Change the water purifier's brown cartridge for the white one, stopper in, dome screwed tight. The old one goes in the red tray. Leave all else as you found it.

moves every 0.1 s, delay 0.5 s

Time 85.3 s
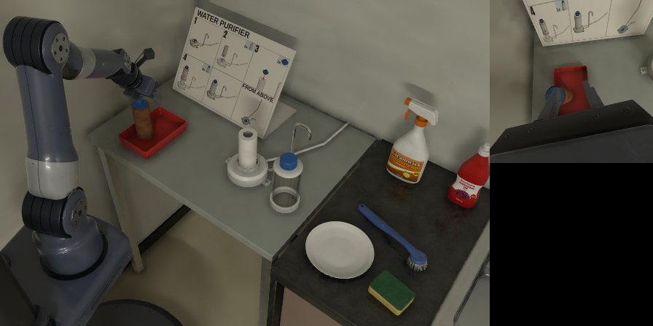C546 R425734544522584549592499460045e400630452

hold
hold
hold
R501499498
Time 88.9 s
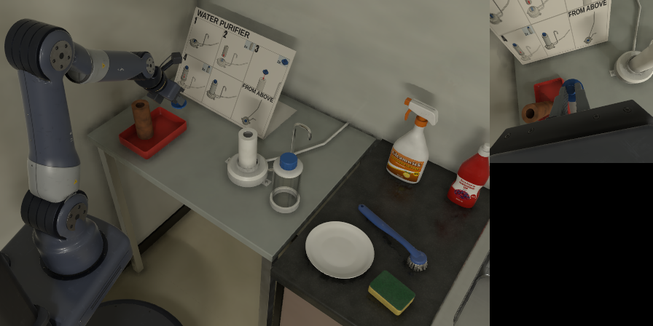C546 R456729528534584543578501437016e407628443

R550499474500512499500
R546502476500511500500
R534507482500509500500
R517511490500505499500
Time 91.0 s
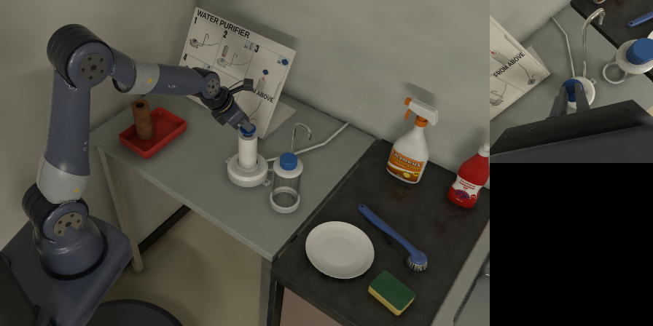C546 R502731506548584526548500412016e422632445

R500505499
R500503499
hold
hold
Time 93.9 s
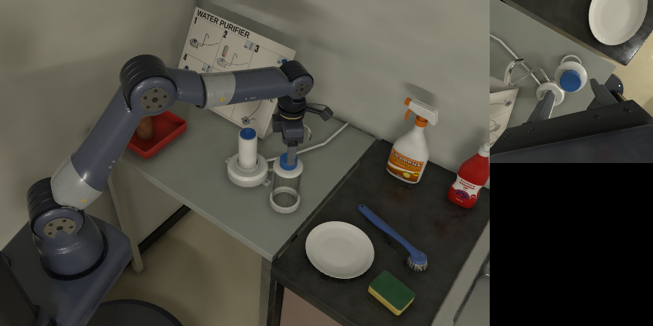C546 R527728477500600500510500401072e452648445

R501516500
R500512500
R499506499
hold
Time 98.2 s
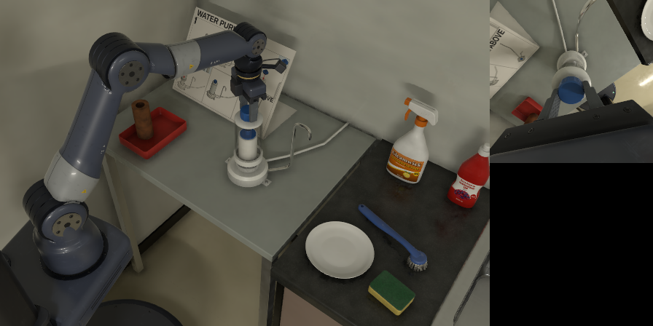C546 R501723506500600500546500411045e437642455

hold
hold
R500498498
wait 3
R499500500
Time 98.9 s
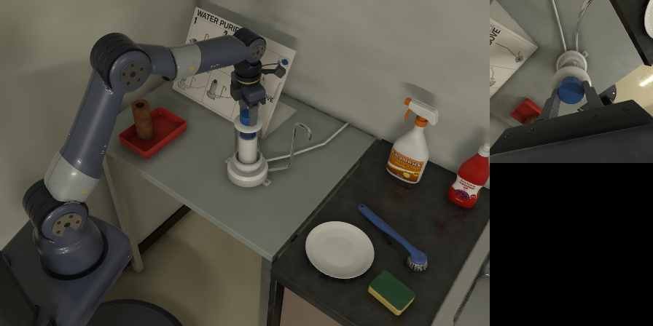C546 R501724506500600500546500411045e437642455

R499502500
R499503500
R499503499
R499504499
R499504499
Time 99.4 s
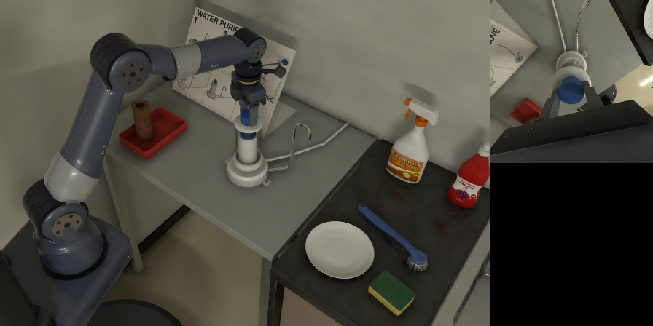C546 R502724506500600500546500411045e437642455

R500502499500499500500
hold
R499501499500500500500
hold
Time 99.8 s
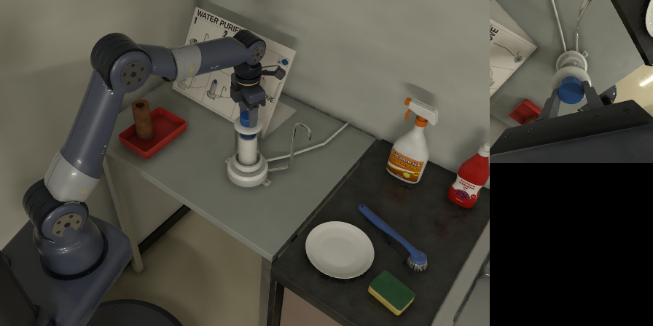C546 R501726506500600500546500411045e438643455

R499501499500502500500
R500500499500510500500
R500500499500521500500
R500500499500537501500
R500500499501551501500
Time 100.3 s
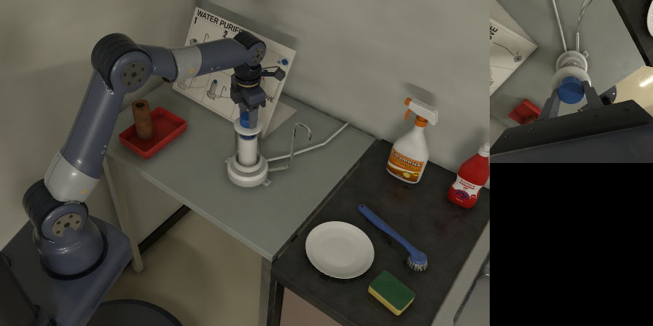C546 R501726506500600500547500412045e438643455

R500500499501559501500
R500500498501559501500
R500500498502560501500
R500500498502559501500
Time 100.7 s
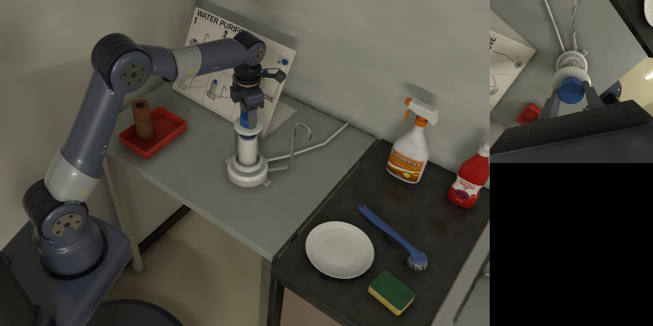C546 R501726506500600500526500403045e438643455

R500500498502559500500
R499500498502559500500
R499500498502560500500
R499500497502560500500
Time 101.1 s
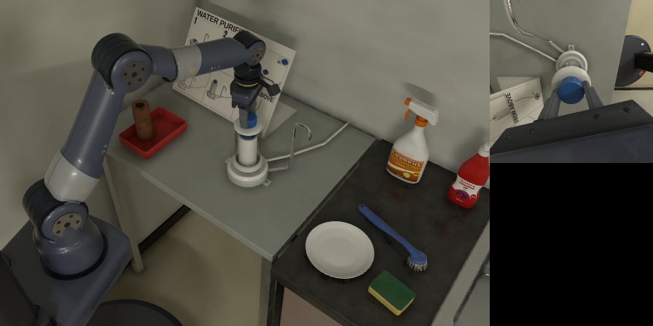C546 R501726506500600499443499418045e438643456

R499500497501560500500
R499500497501559500500
R498500497501560500500
R498500498501559500500
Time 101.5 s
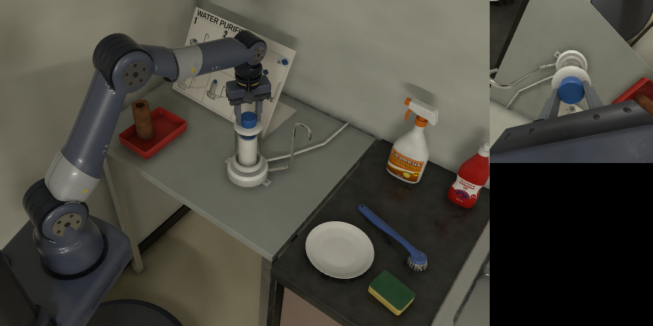C546 R502727506500600499400500503045e438643456

R498500498501558501500
R498500498501560501500
R498500498501559501500
R498500498502559501500
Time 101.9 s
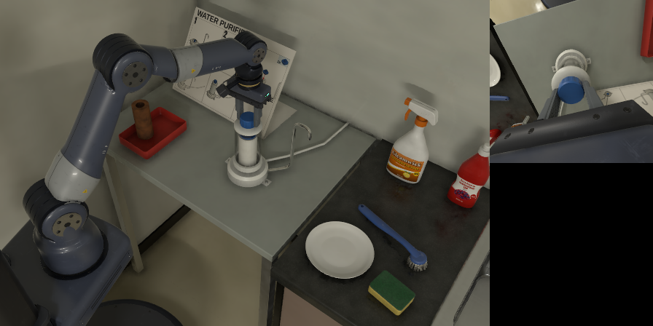C546 R502727506500600500440500580045e438643456

R498500499502560501500
R498500499502559500500
R498500499503559500500
R498500499503560500500
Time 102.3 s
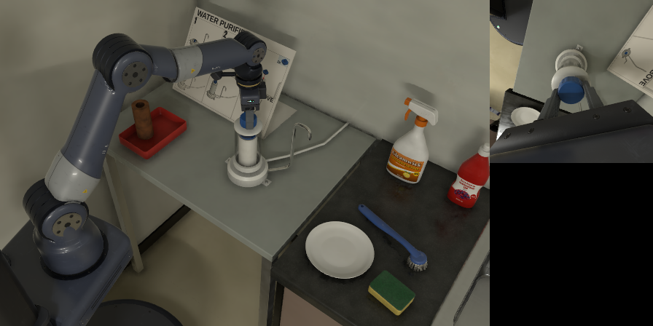C546 R502727506501600499513501599045e438643456

R498500499502560500500
R499500499502559499500
R499500500501555499500
R499500499501549499500
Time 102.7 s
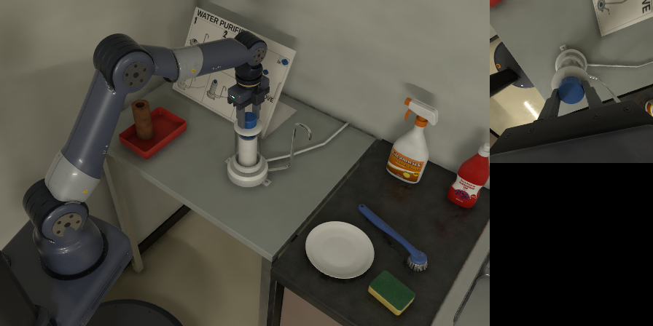C546 R502727506499600498590501543045e439643456

R499500499501530499500
hold
hold
hold
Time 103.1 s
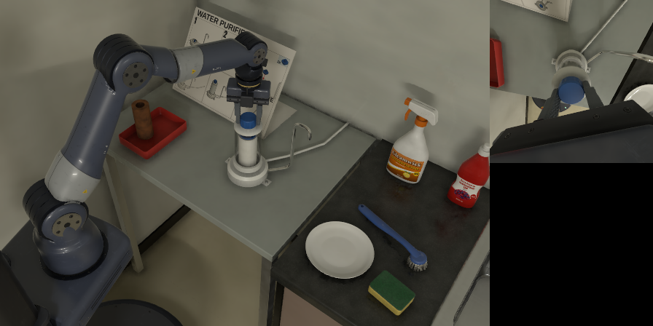C546 R501727506499600499594501467045e438643456

R499499499500500500500
hold
hold
hold
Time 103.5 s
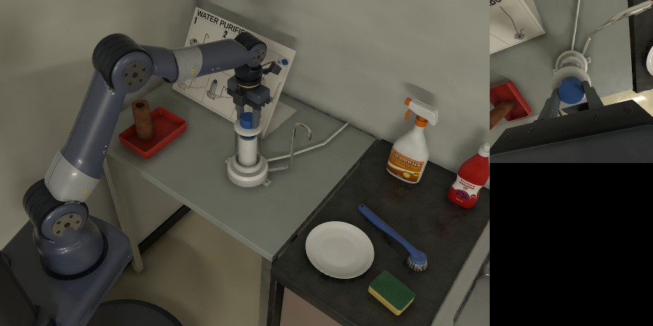C546 R501727506500600500576500435045e438643456

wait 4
R499499499500496500514
R500499499500489500510
R500499499500470499500
R499499499500451499500
R499499499500443499500
R499499499500441499500
R500499500500440499500
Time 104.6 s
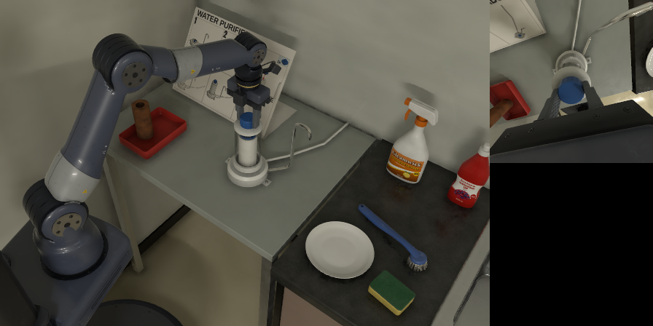C546 R501727506499600500581500441045e438643456

R500500500500440499500
R500500499499440499500
R499499499499441499500
R499499499500440500500
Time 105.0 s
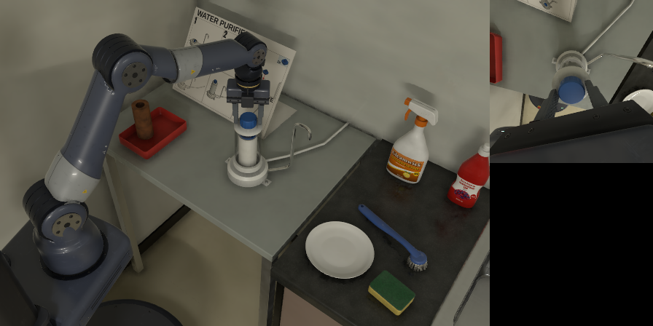C546 R501727506499600500599501517055e438643455

R499499499500440500500
R500500499500442499500
R500500500499440499500
R499499499499440499500
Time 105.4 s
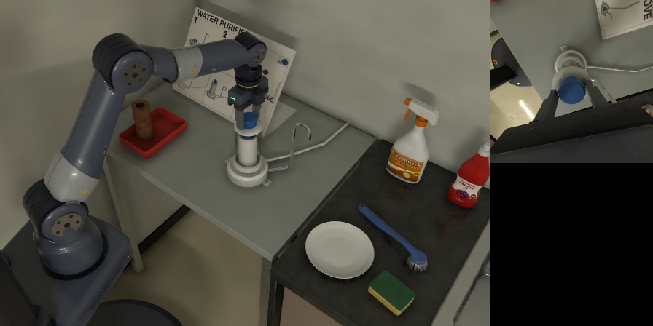C546 R501727506500600500549500587055e438643456

R499499499500440500500
R500499499500441500500
R500500499499441499500
R499500500499441499500
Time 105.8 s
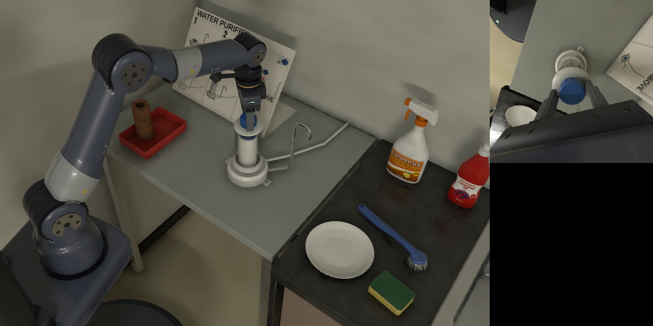C546 R501727506500600500452500588055e438643456

R499499500500441499500
R500499499500441500500
R500499499499445500500
R499500499499460499500
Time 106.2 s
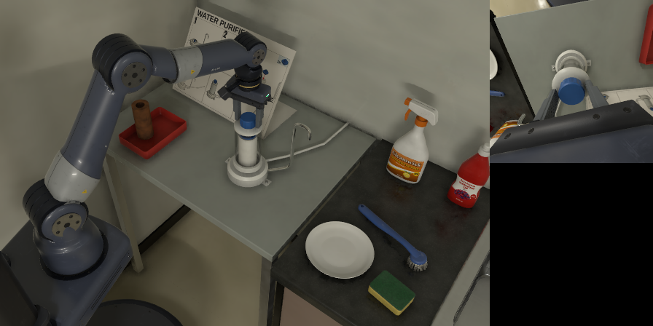C546 R502727506500600500404500528055e438643455

R499500499500480499460
R499499499500495500460
R500499499500509500460
R499499499500530500460
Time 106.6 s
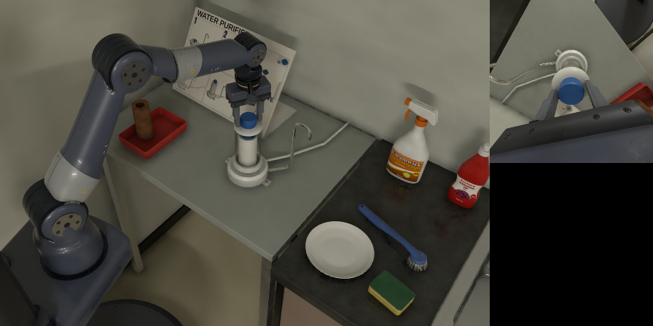C546 R502727506500600500417500444055e438643456

R499499499501550500490
R499499499501558501490
R499499499501560501490
R499499499501559501500
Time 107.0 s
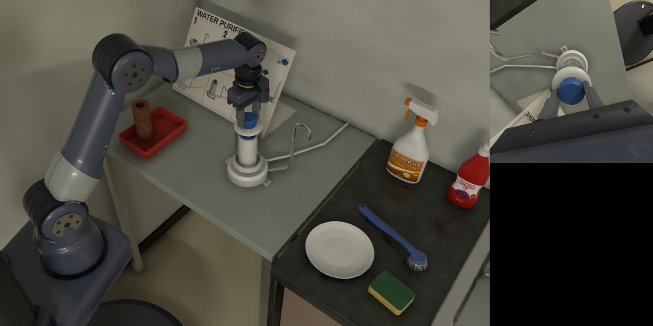C546 R502727506500600500424500435045e438643456

R499499499501558501500
R499499499501560501500
R499499499502560501500
R499499499502559500500
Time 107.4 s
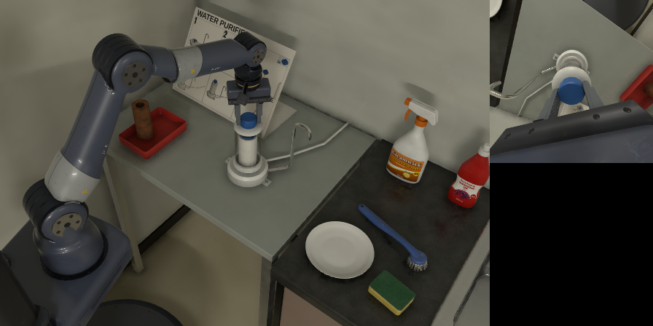C546 R502727506500600499402501520045e438643456

R499499499502559500500
R499499499502560500500
R499499499503560500500
R499499498503560500500
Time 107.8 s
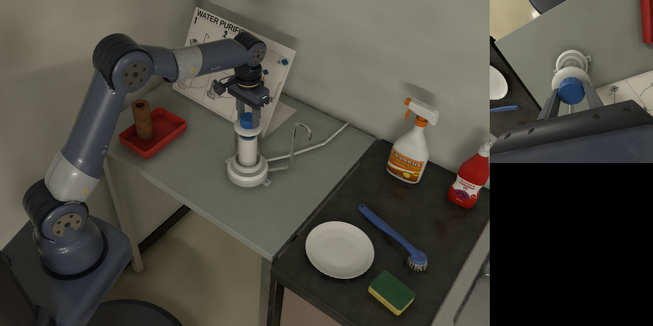C546 R502727506500600498445501584045e438643456

R499499498503560500500
R499499498502559499500
R499499498502560499500
R499499498502560499500
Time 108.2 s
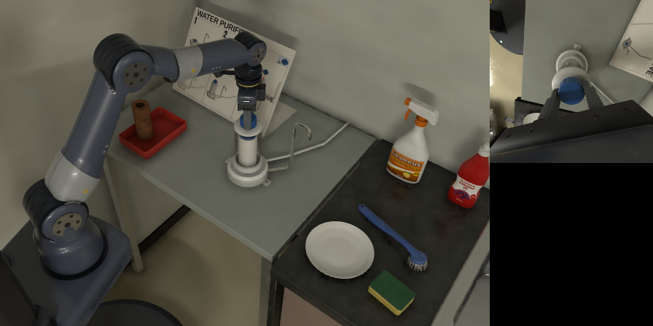C546 R502727506500600498541502591045e438644456

R499499498501559499500
R499499498501559499500
R499499498501557500500
R499499498501539500500
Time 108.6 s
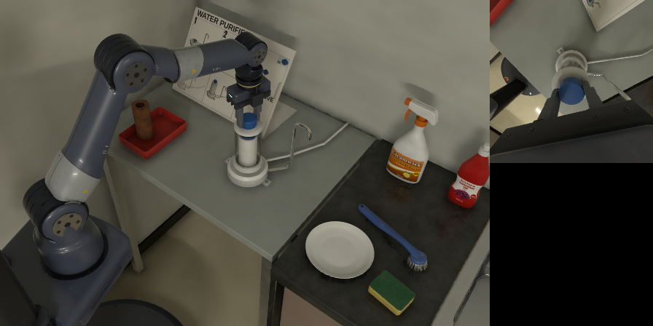C546 R502728506499600499593501536045e439643456

R499499498500522500500
hold
R499499498500502500500
hold
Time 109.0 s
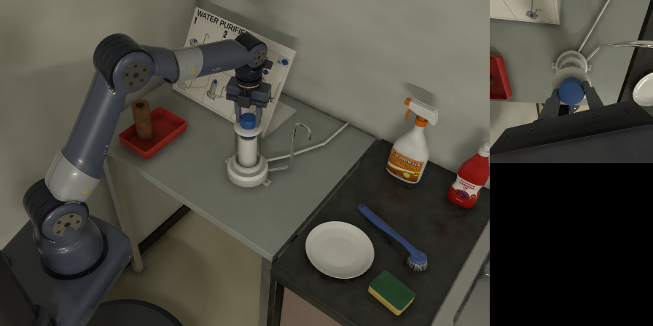C546 R502728506499600500588500452045e438643456

hold
R499499499500500500500
hold
hold
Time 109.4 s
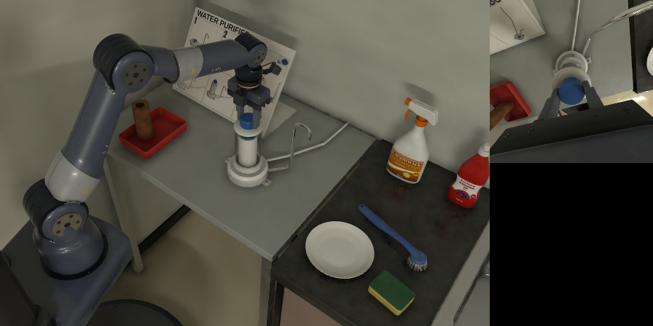C546 R502728506500600500576500435045e438643456

hold
R499499498500495500514
R499499498500488500510
R499499499500470499500
R499499499500451499500
R499499499500441500500
R500500499500440500500
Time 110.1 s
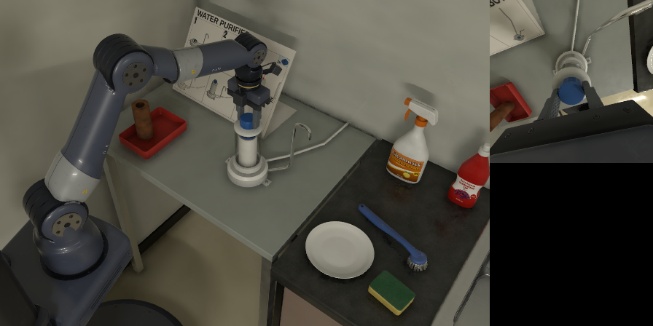C546 R502728506500600500578500437048e438643456

R500500500500441499500
R499499499499441499500
R499499499499442499500
R499500499500441500500
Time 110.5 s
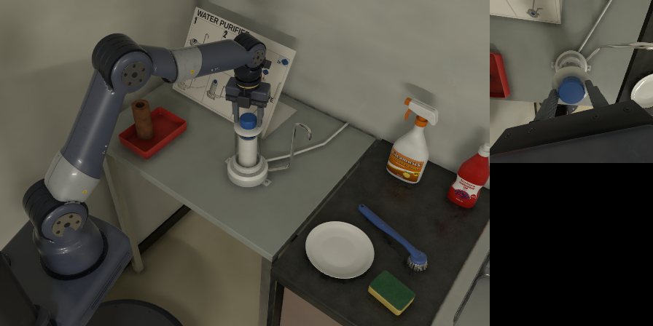C546 R501727506500600500600500507055e438643455

R499500499500440500500
R500499499499441500500
R500499500499440499500
R499500500500440499500
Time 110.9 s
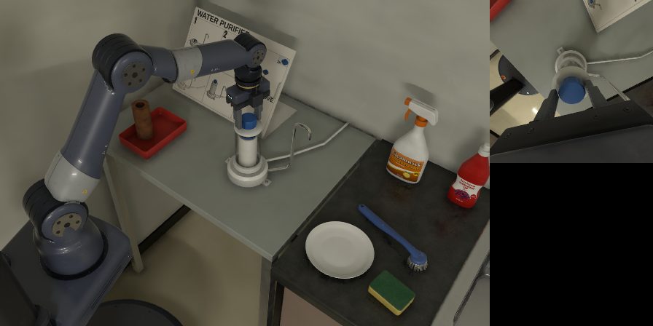C546 R501727506500600500567500574055e438643456

R499499499500442499500
R500499499499440500500
R500499499499440500500
R499500499500440499500
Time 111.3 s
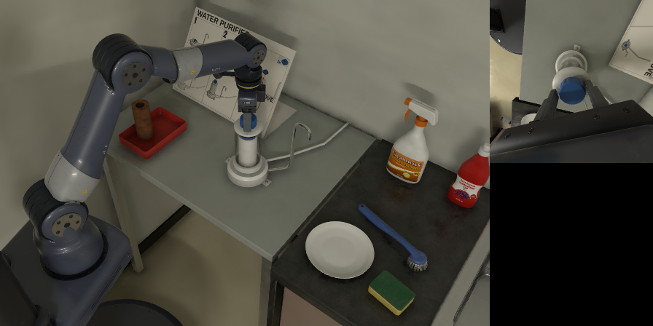C546 R502728506500600500482500598055e438643456

R499499499500441499500
R500499499499441499500
R500500500499442499500
R499500500500443500500
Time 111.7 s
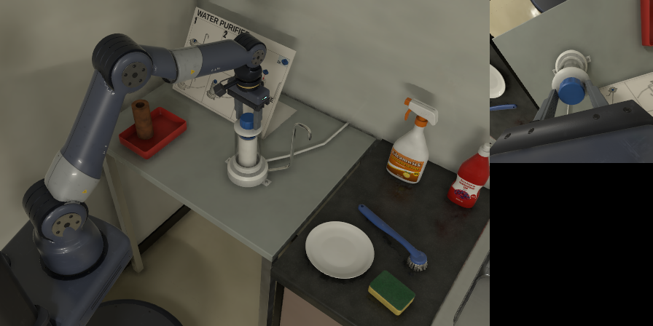C546 R501728506500600500413500548055e438643456

R499499499500461500500
R500499499500479499460
R500499499500495499460
R499499499500509500460
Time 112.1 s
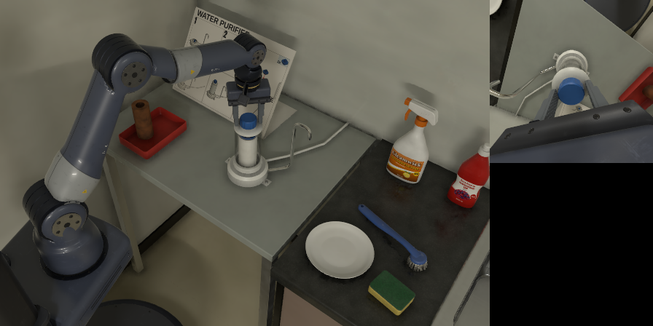C546 R502728506500600500407500462055e438643456

R499499499500530501460
R499499499500549501490
R499499499501558501490
R499500499501561501490
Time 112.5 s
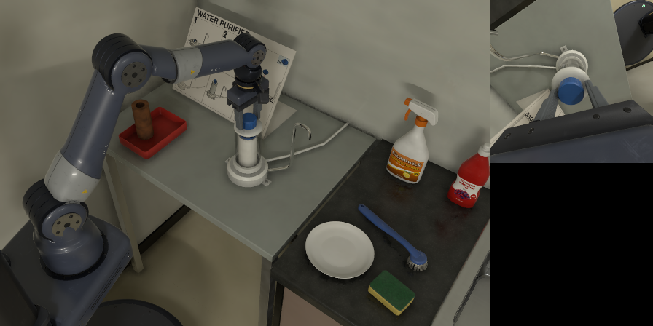C546 R502728506501600500428501431046e438643455

R499500499501559501500
R499499499501560501500
R499499499502559501500
R499499499502558501500
